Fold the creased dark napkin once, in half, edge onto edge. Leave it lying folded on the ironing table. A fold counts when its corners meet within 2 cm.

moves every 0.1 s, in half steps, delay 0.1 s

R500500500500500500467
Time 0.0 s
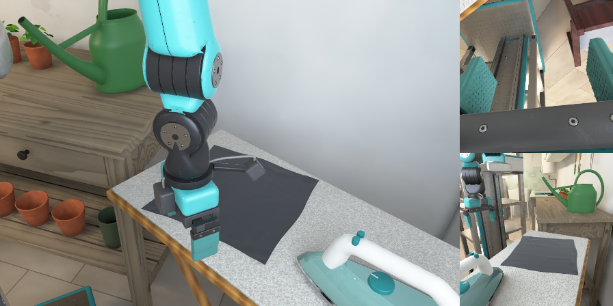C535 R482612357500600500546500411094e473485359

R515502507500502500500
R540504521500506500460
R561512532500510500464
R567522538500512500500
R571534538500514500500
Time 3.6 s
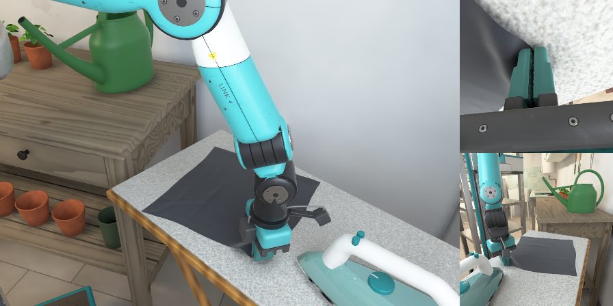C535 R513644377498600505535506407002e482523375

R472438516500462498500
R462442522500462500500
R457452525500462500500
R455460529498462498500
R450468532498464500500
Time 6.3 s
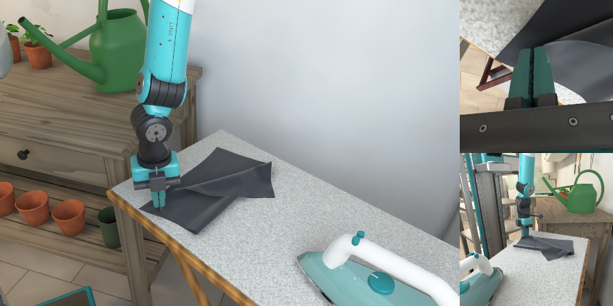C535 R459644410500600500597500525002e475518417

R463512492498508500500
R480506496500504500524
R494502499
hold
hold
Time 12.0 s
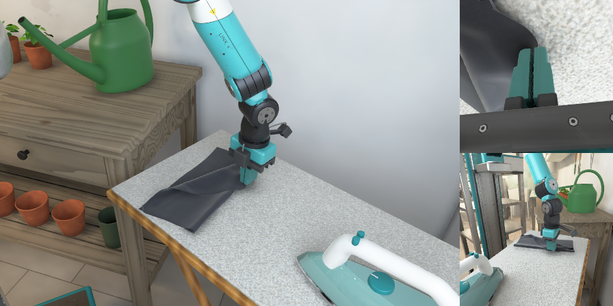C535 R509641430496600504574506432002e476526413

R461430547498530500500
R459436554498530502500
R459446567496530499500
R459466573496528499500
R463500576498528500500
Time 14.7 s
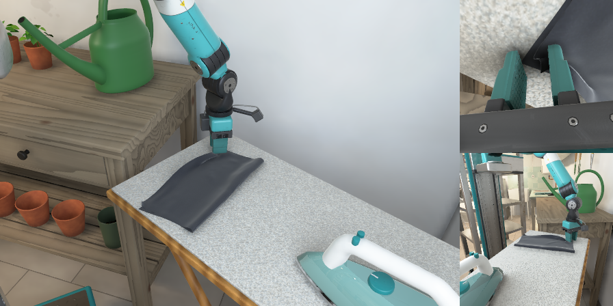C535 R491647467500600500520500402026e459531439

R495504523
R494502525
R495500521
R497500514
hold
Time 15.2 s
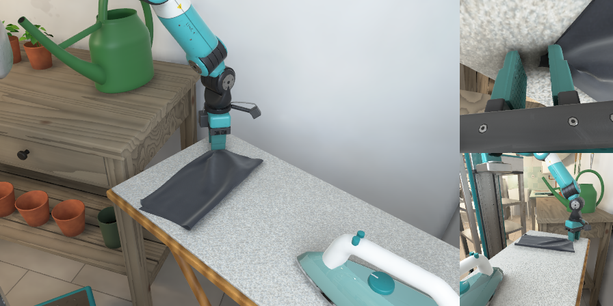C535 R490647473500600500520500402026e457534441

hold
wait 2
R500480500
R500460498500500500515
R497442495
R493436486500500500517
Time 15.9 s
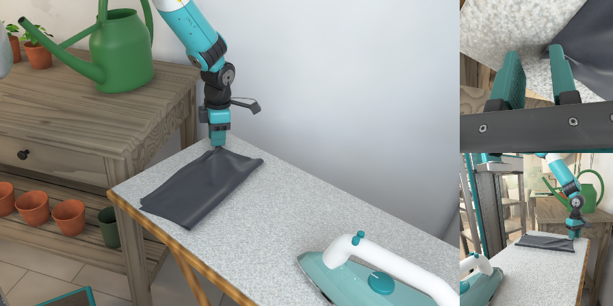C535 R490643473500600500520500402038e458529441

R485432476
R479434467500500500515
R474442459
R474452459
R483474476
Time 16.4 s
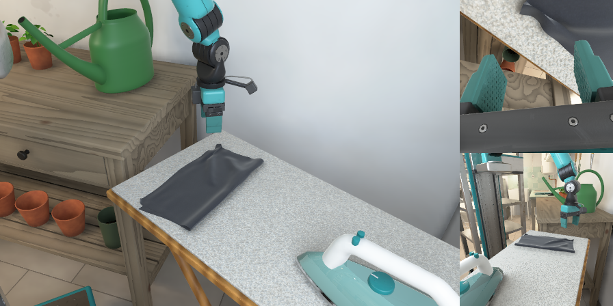C535 R485626465500600500520500402070e458507440

R494490490
hold
hold
R490502481500484500488
R478502460500468500477
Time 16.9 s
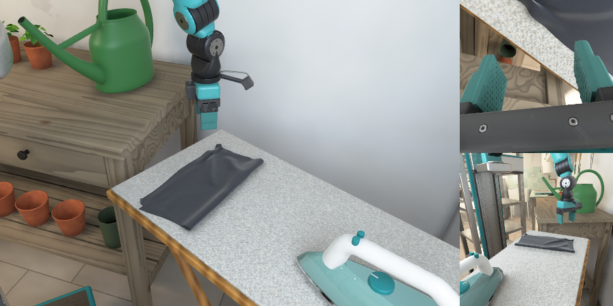C535 R483622462500600500522500402068e459501439

R474502453500464500500
R475502456500464500488
R475502456500462500500
R476504454500462500488
R476506454500464500500
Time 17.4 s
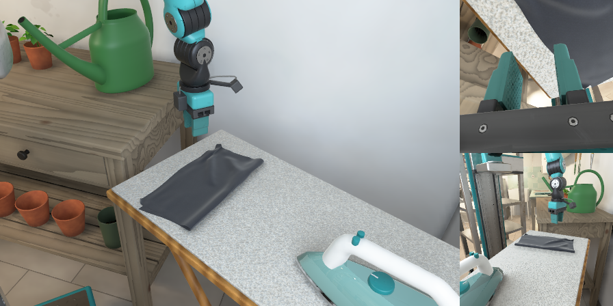C535 R476623449500600500554500416025e461497435

R476506454500464500489
R476508454498462500500
R475508456498462500488
R473512455500462502500
R476514454500464500500
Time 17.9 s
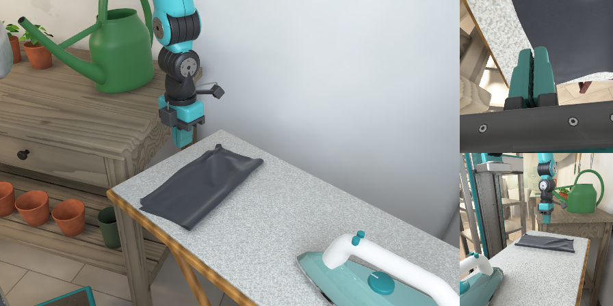C535 R469625436500600500580500440000e464498431

R477514456500464500500
R475516457500462500500
R477522456500462500500
R477524458500462500500
R478526460500464500500
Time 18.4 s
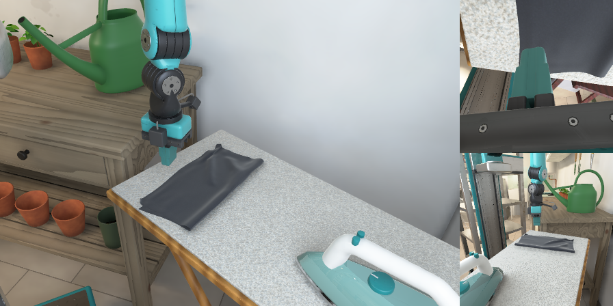C535 R463630424500600500596500472000e468503427

R480530463500464500500
R481536467500462500500
R484540472500462500500
R488546479498462500500
R493546486500466500500
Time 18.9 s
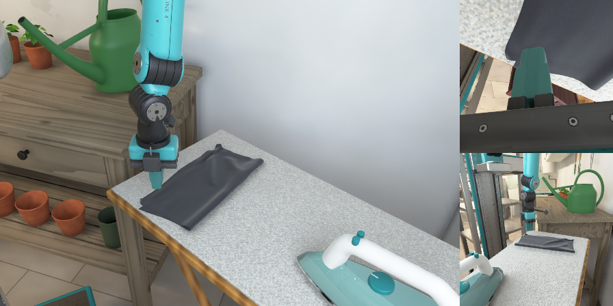C535 R458640415500600500600500507000e472515423

R495540493500480500500
R501530496
R502516492
R504504482500500500500
R503500476
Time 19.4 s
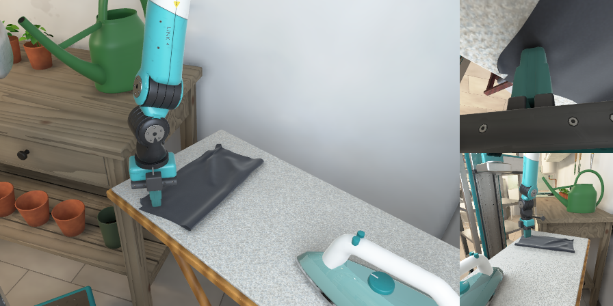C535 R457648413500600500598500520000e473522420

R503500478
R503500486
hold
hold
hold
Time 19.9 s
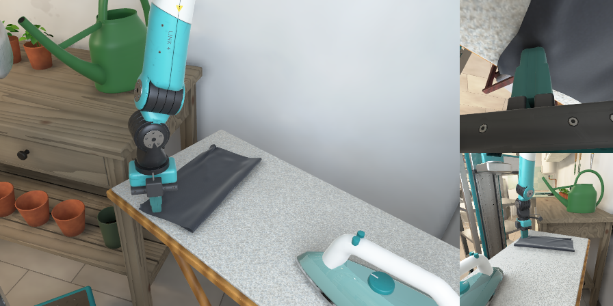C535 R458648409500600500598500520000e475522417

R498498500
R494494499
R484496497
R474500496
R469502493
R473500494
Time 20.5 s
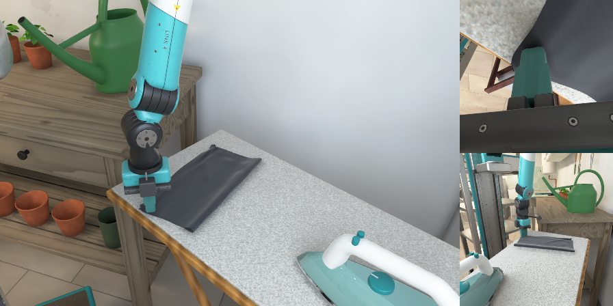C535 R453647408500600500598500520000e474523418

R480502496
R488502499
R494486499
R501468504500502500500
R521458525500512500500
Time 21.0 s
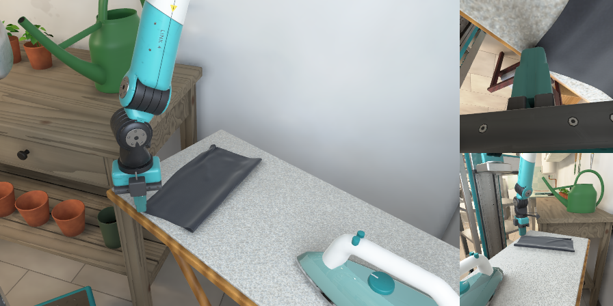C535 R450645408500600500598500520000e474523419

R538458549500522500500
R551466567500528500500
R557478576500532500500
R558488579500532500500
R560492581500532500500
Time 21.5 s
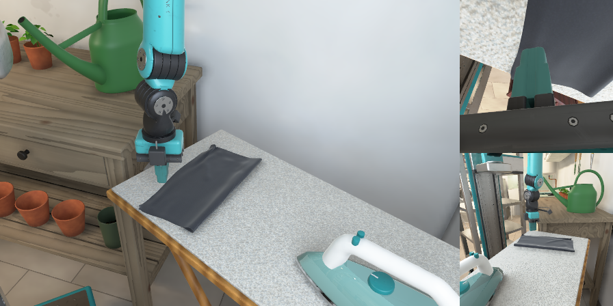C535 R462636424500600500600500496000e469509427

R560496579500530500500
R564500582500532500500
R562506581500532500500
R558512579500532500500
R557518576500532500500
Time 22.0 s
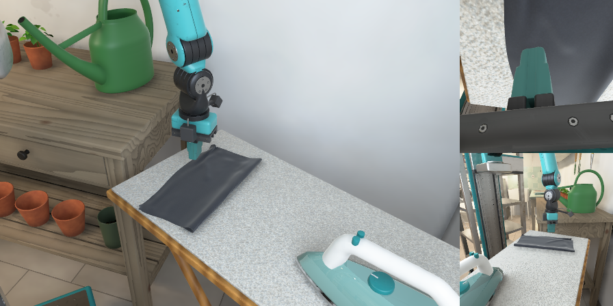C535 R481637448500600499593500463000e464512435

R552524569500528500500
R544530559502524498500
R532536542502520498500
R518536522500512500500
R507532506
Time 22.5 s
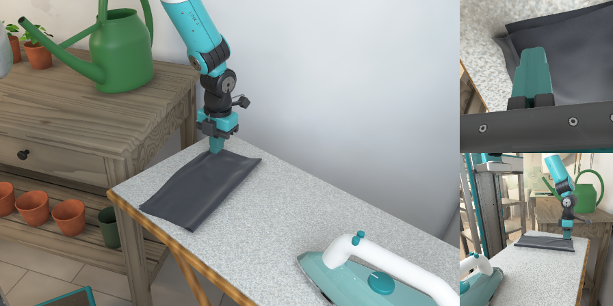C535 R491645461499600499583500445000e462527437

R507518497
R512506494
R514502491
R514500493
R509500496
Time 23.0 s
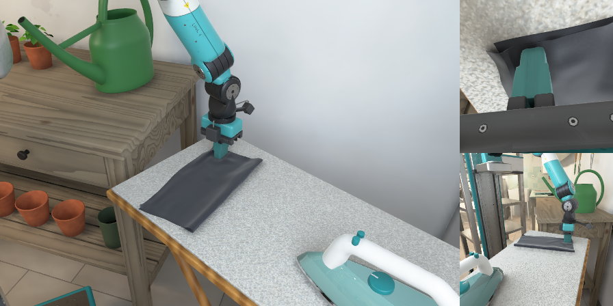C535 R494647460500600500584500445000e463531435

hold
hold
hold
R503502497
R505498495
R505486495
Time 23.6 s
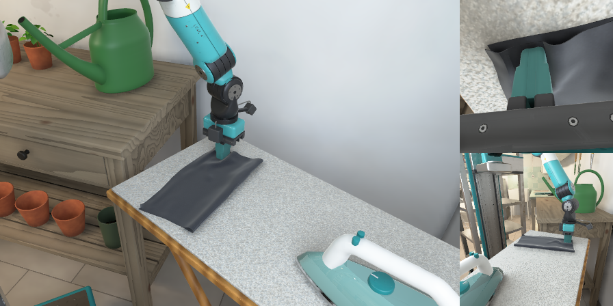C535 R494647460500600500584500445000e463531435

R502470500500500500535
R503452507
R504438511500500500540
R510430521500500500540
R514430530500500500528
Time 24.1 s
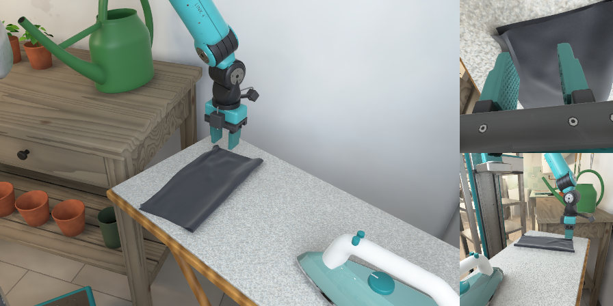C535 R496634462500600500584500445062e463518436

R516436536
R517446535
R511468523
hold
hold
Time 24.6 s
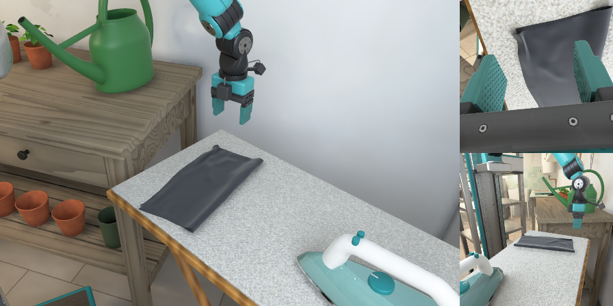C535 R499623468500600500584500445070e462512437

hold
hold
hold
hold
hold
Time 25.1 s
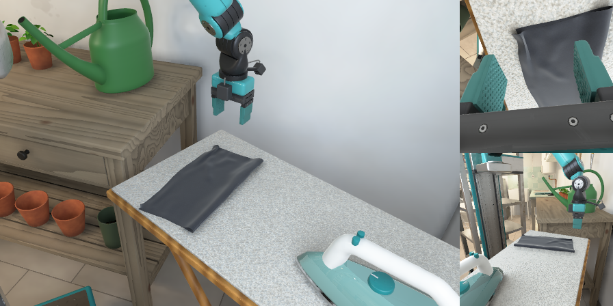C535 R499623468500600500584500445070e462512437

hold
hold
hold
hold
hold
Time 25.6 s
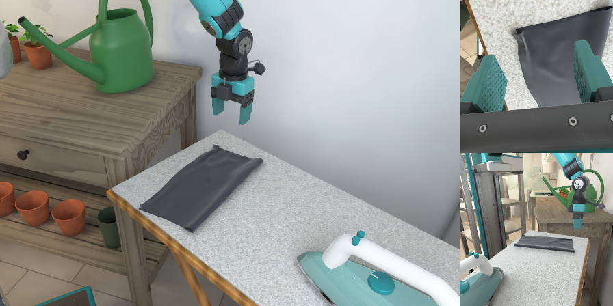C535 R499623468500600500584500445070e462512437

done
